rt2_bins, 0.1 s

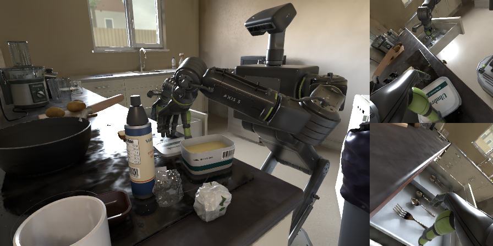R 320 -448 101, 0 0 -100, 1 -100 0, 81, tips 15 -3 125, 24 91 126, 6 95 125, -10 41 66, -21 39 60. L 509 11 197, 1 3 -100, 12 99 3, 96, tips 15 12 123, 21 -106 124, 4 -107 125, -13 -107 122, -28 -102 103. Camera 856 514 445, -56 -77 -31, -80 60 -2

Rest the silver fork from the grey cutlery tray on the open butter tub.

0 128 128 127 128 128 128 81 128 128 128 128 125 128 128 124 128 128 128 128 128 128 128 128 128 134 128 128 128 0 128 128 128 128 128 128 128 128 128 128 128 128 128 128 128
